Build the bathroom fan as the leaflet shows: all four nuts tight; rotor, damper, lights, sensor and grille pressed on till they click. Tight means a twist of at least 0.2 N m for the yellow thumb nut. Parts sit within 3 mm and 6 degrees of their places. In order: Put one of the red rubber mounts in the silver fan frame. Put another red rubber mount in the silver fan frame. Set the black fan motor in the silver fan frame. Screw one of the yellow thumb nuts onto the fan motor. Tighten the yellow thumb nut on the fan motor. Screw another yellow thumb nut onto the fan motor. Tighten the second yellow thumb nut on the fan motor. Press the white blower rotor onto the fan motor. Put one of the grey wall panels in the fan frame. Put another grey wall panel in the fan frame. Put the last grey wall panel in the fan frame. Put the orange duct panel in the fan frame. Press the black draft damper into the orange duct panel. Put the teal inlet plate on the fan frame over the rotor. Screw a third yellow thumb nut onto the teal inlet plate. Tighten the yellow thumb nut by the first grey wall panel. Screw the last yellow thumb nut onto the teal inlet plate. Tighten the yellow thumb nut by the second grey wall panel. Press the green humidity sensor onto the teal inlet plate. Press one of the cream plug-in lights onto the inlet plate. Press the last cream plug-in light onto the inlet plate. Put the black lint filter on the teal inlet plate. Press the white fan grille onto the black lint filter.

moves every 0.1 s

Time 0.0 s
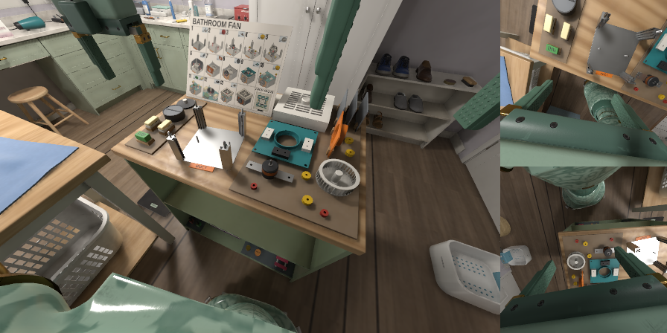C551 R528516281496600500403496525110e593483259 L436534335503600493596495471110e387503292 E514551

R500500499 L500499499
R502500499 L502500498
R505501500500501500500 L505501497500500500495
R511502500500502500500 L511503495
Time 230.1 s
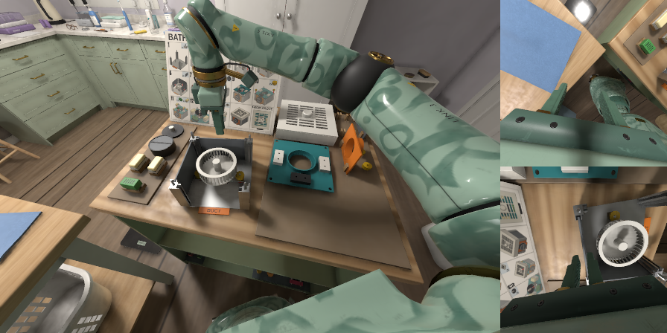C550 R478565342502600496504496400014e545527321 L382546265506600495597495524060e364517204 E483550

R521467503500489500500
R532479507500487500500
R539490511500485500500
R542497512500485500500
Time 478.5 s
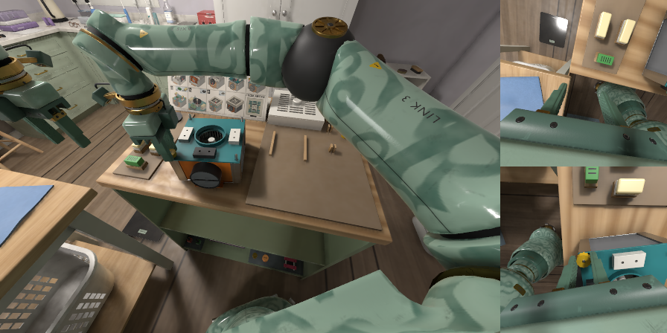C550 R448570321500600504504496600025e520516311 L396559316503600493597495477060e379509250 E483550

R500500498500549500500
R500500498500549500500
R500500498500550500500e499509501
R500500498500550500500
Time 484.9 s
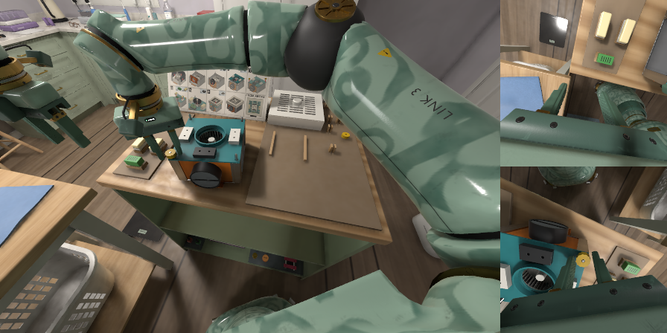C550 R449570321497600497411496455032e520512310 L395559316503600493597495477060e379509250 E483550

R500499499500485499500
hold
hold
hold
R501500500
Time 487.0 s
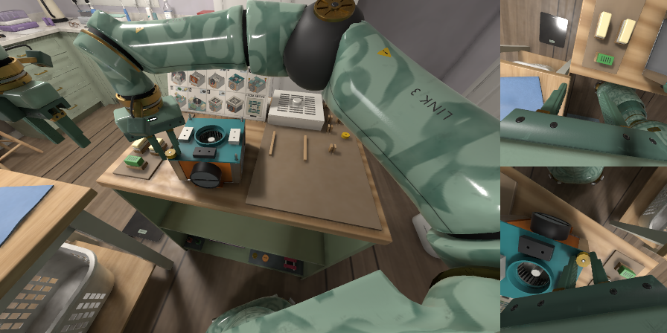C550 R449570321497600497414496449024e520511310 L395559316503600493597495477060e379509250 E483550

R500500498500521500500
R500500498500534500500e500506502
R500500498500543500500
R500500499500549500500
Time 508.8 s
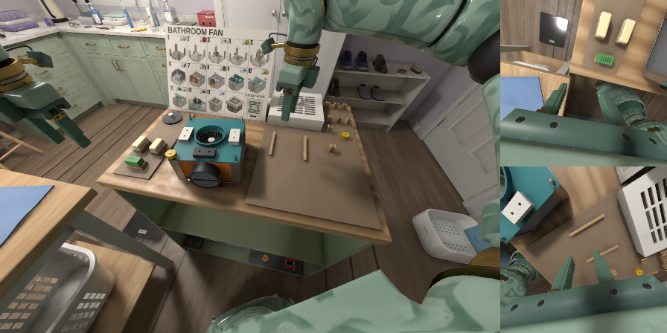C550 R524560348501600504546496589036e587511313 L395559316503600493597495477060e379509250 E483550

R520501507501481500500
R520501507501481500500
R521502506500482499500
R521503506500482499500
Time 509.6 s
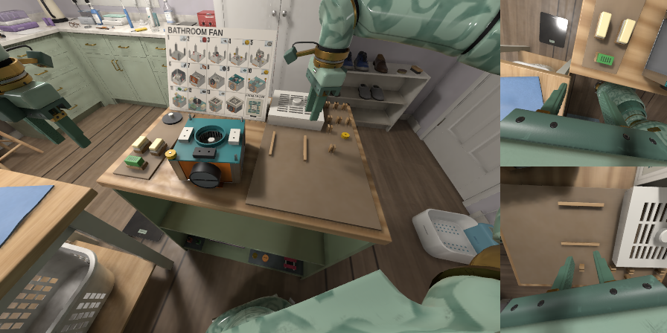C550 R541563353499600504496496600036e598512307 L395559316503600493597495477060e379509250 E483550

R522507506500481500500
R522507505500481500500
R523508505500481500500
R523508506500482499500
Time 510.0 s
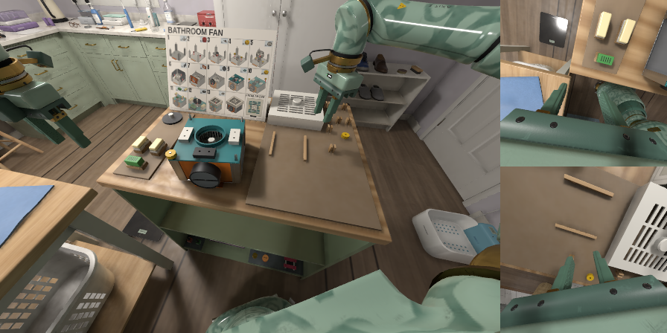C550 R552567356497600503465496594036e602514305 L395559316503600493597495477060e379509250 E483550

R523508506501482499500
R523507506501481500500
R524506506500481500500
R524506507500481500500
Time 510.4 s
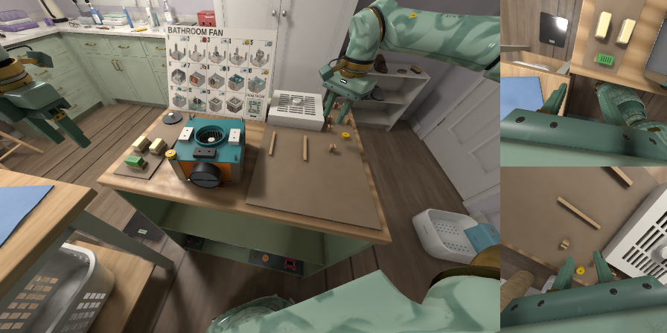C550 R562570359497600503441496580036e606516302 L395559316503600493597495477060e379509250 E483550

R523506506500481500500
R522506505500482500500
R523507505500482499500
R523508505500481499500
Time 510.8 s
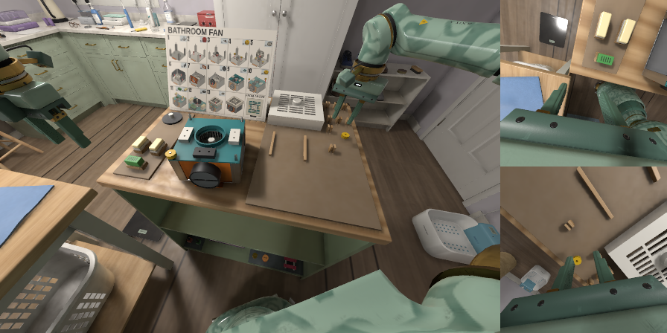C550 R571573362496600502421496562036e609517300 L395559316503600493597495477060e379509250 E483550

R523508505500481500500
R522509505500482500500
R519514504501485500500
R514519504501489500500
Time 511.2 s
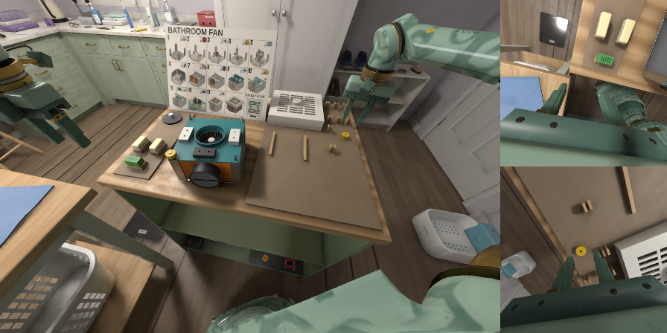C550 R581578364495600501408495539036e611519299 L395559316503600493597495477060e379509250 E483550

R508522502500494500500
R502522501
R500517500
R500510499
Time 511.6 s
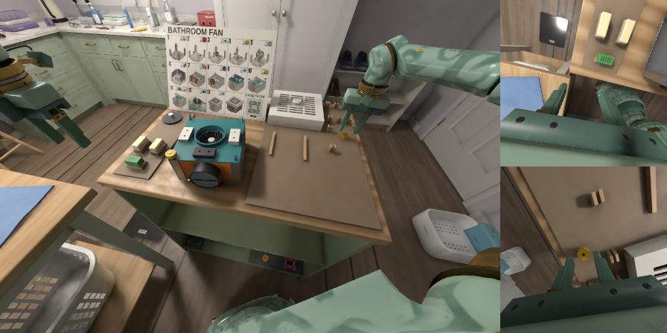C550 R582587365495600500406496534036e611523299 L395559316503600493597495477060e379509250 E483550

R500504499
hold
hold
hold
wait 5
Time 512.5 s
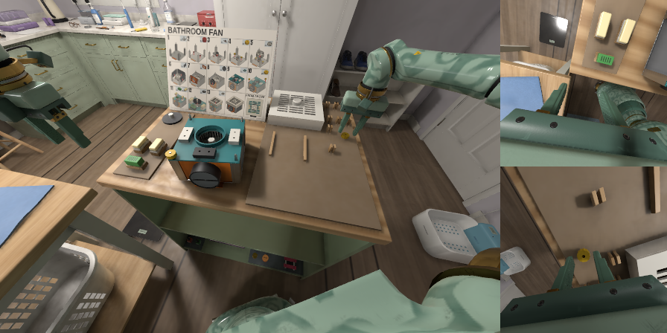C550 R582588365495600501406495534036e611523299 L395559316503600493597495477060e379509250 E483550

R500502499
R501504499500500499500
R501506499
R500507500
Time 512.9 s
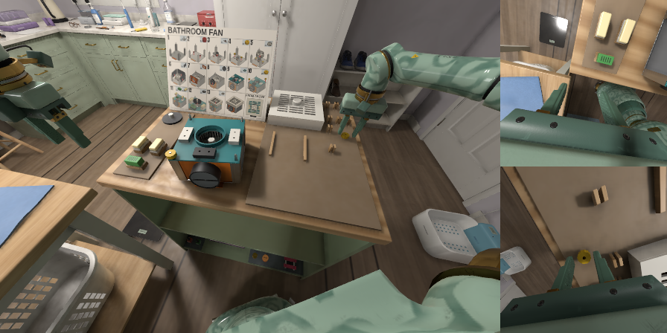C550 R583590365496600501406496534036e611524299 L395559316503600493597495477060e379509250 E483550

R500507500
R500505499
R500503499
R500501499
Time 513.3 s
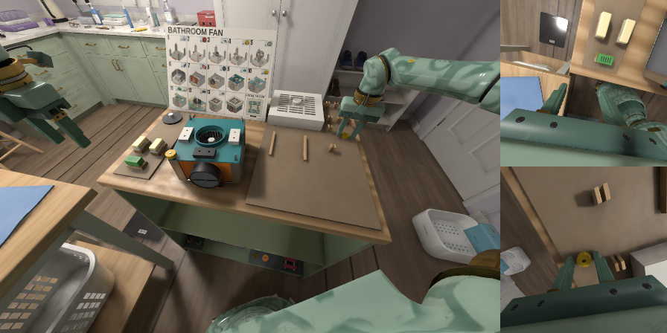C550 R583592365496600501406496534036e611525300 L395559316503600493597495477060e379509250 E483550

hold
hold
R500499499500500500493
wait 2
R500500500500500500493
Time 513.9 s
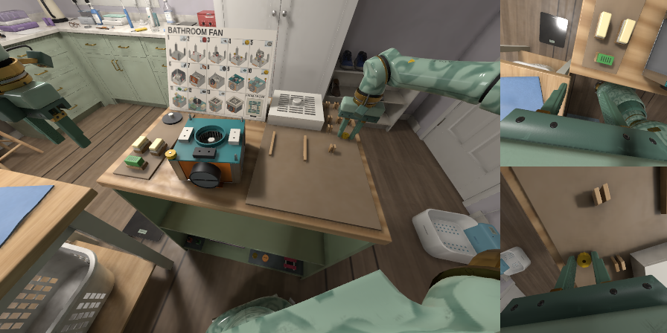C550 R583592365496600500406496534029e611525300 L395559316503600493597495477060e379509250 E483550

hold
R500500500500500500493
hold
hold
R500499499500500500504
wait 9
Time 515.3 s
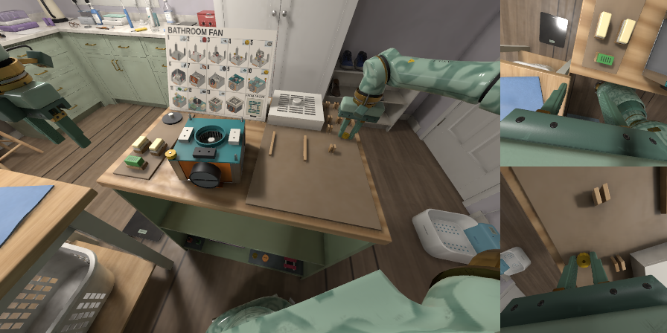C550 R583592365496600500406496534024e611525300 L395559316503600493597495477060e379509250 E483550

R500496500
R500492500
R500484500
R500477499
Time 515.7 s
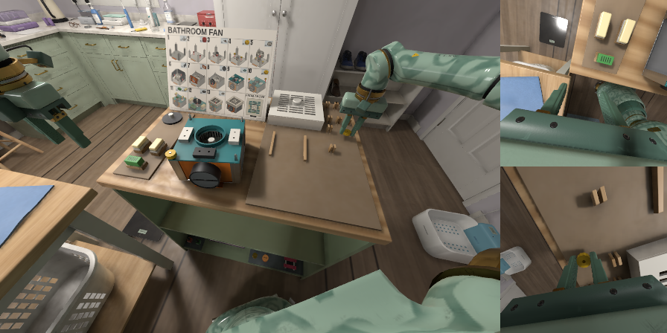C550 R582588365496600500406496534024e611524299 L395559316503600493597495477060e379509250 E483550

R497469499
R491465499500499500500
R477466499500496500500
R463471498500494500500
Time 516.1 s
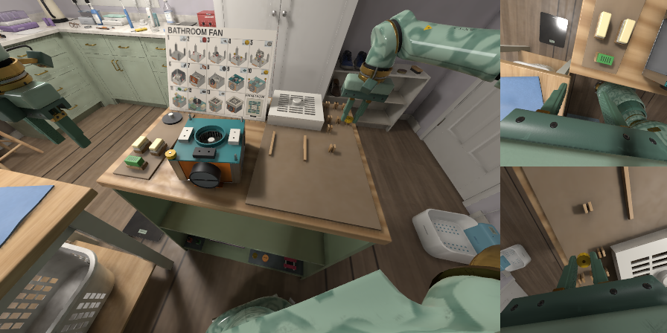C550 R578575365496600501405496532024e609519300 L395559316503600493597495477060e379509250 E483550

R454477497500493500500
R450482495500493500500
R449485494500493500500
R448485495500492500500
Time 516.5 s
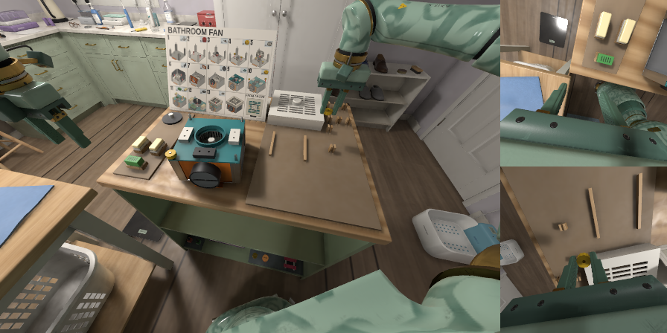C550 R555566363497600500402497521024e601513305 L395559316503600493597495477060e379509250 E483550

R448485495500492501500
R448486494500493501500
R448486494500493501500
R448485495500492501500
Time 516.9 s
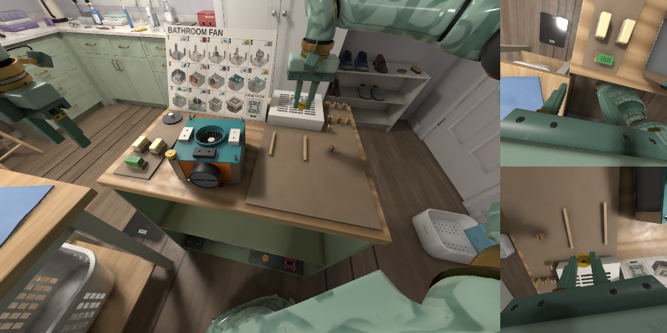C550 R533561361496600500401496510024e588509312 L395559316503600493597495477060e379509250 E483550

R447486496500492500500
R447490498500493500500
R447495498500494501500
R449498498500494501500
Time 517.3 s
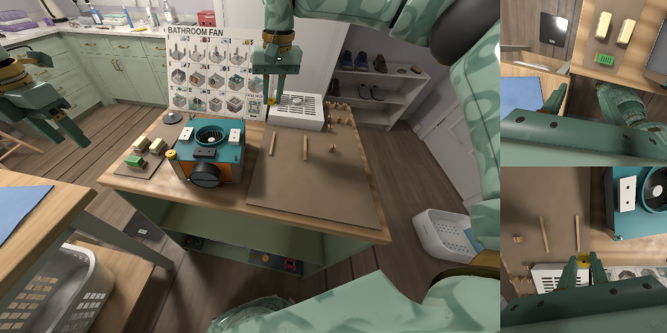C550 R513557360496600499400496501024e570506316 L395559316503600493597495477060e379509250 E483550

R454499498501494501500
R459500499501495500500
R467501500501496500500
R476502500500497501500
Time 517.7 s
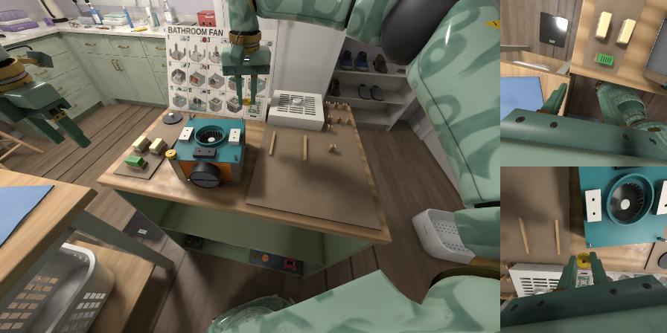C550 R494557360497600499400496493024e554506317 L395559316503600493597495477060e379509250 E483550

R487504499500498501500
R495505499
R499503499
hold
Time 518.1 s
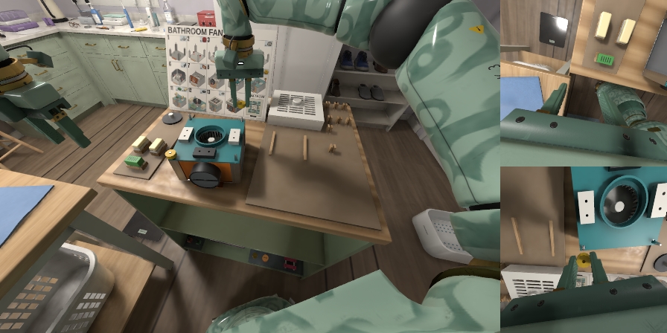C550 R492559359496600499400496492024e550508318 L395559316503600493597495477060e379509250 E483550

hold
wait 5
R501502499
R501505498
R501509498
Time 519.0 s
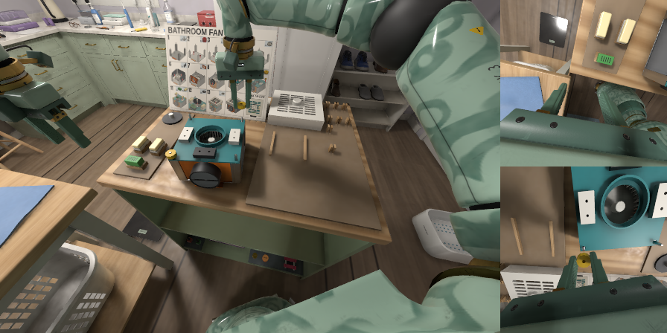C550 R492560359496600499400496492024e551508318 L395559316503600493597495477060e379509250 E483550

R500510498
R500510498
R500509498
R500506499
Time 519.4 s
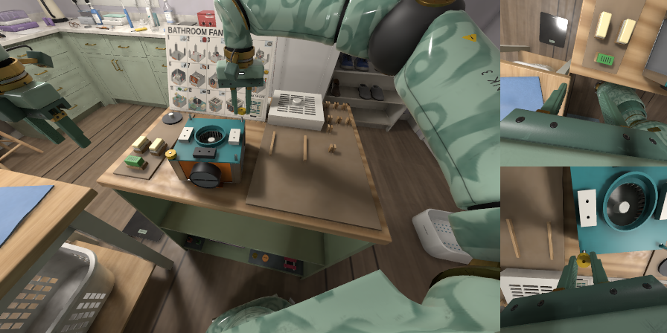C550 R492565359496600499400496492024e552510319 L395559316503600493597495477060e379509250 E483550

R500504499
hold
hold
hold
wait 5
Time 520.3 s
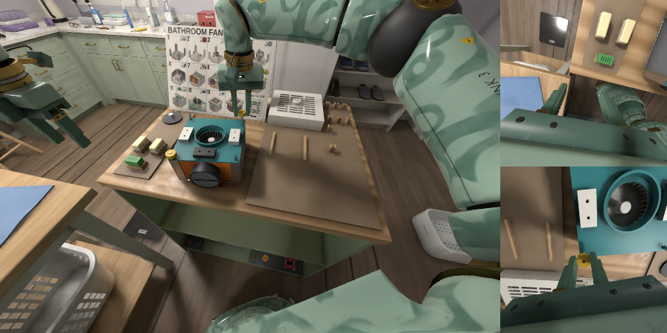C550 R492566359496600499400496492024e552511319 L395559316503600493597495477060e379509250 E483550

R501500500500503500500
R501501500500507500500
R500502500500509500500
R500503499500509500500
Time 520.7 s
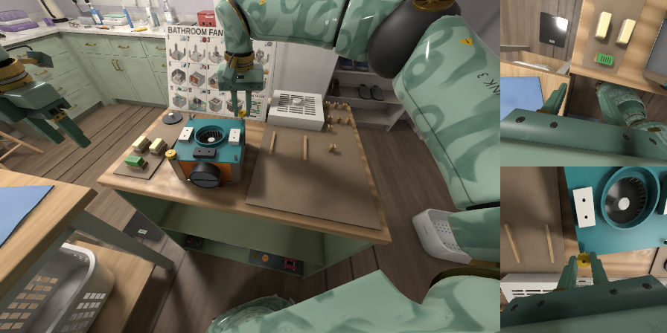C550 R492566359496600499400496500024e552511319 L395559316503600493597495477060e379509250 E483550

R500502499500509500500
R500502499501509500500
R500502499500509500500
R500502500500509500500
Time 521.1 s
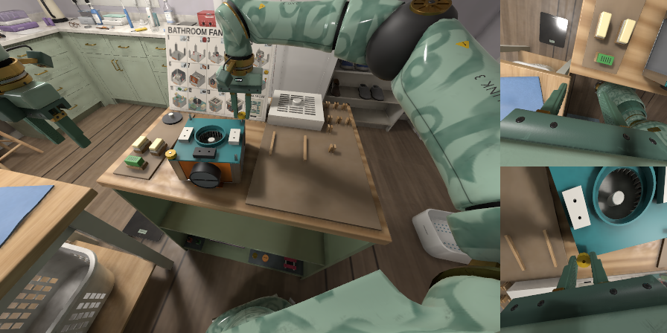C550 R492568359496600500401496513024e552512319 L395559316503600493597495477060e379509250 E483550

R500501500500509500500
R500501499500508500500
R500502499500508500500
R500502499500509500500
